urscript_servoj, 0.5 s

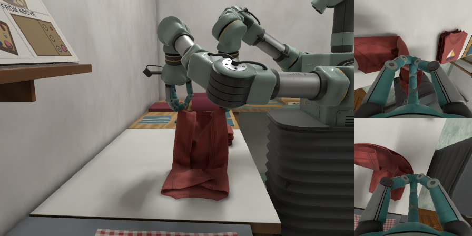R joints 125 -10 -103 86 -95 118 58, 384 68 217, 1 -35 -94, -98 18 -8, 0, tips 0 -8 144, 4 1 146, -5 5 148. L joints 91 24 -63 85 -125 123 -40, 539 61 216, 1 -34 -94, 48 -82 31, 0, tips 0 2 146, 7 -5 148, -9 -5 145. Torso joints 249. Base. Camera 427 1022 368, 12 -97 -20, -99 -11 -2
servoj([2.1769, -0.1730, -1.8051, 1.4942, -1.6611, 2.0637, 1.0151]) # right
rq_move(255) # right
set_thumb([0.000, -0.008, 0.144]) # right
set_index([0.004, 0.001, 0.146]) # right
set_middle([-0.005, 0.005, 0.148]) # right
servoj([1.5904, 0.4229, -1.1048, 1.4894, -2.1814, 2.1420, -0.6998]) # left
rq_move(255) # left
set_thumb([0.000, 0.002, 0.146]) # left
set_index([0.007, -0.005, 0.148]) # left
set_middle([-0.009, -0.005, 0.145]) # left
set_torso([0.249])
set_base([0.000, 0.000, 0.0000])

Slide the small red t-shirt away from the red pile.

servoj([2.1782, -0.0846, -1.8054, 1.6047, -1.6668, 2.0438, 1.0457]) # right
rq_move(209) # right
set_thumb([0.000, 0.009, 0.134]) # right
set_index([-0.022, -0.013, 0.124]) # right
set_middle([0.025, -0.014, 0.122]) # right
servoj([1.5938, 0.3496, -1.1080, 1.4601, -2.1984, 2.1247, -0.6442]) # left
rq_move(208) # left
set_thumb([0.000, -0.019, 0.131]) # left
set_index([-0.023, 0.013, 0.123]) # left
set_middle([0.016, 0.009, 0.126]) # left
set_base([-0.001, 0.028, -0.0016])
